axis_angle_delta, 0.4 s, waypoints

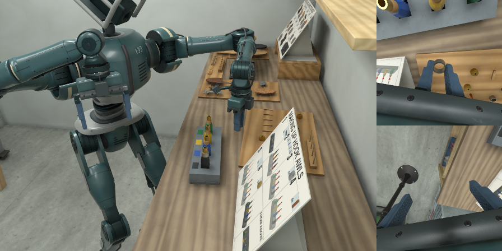R 428 -217 1115, 14 0 -99, 26 97 4, 110. L 460 253 948, 0 0 -100, -41 91 0, 22. Base. Camera 1251 -540 1565, -71 51 -48, 59 80 -2

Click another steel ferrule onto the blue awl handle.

right position: 0.0 0.0 0.0; rotation: -0.01 1.00 0.00 0.5
left position: -1.1 -10.2 2.0; rotation: -0.01 0.02 -1.00 8.5; gripper: 1.1
base: 0.0 0.0 0.0
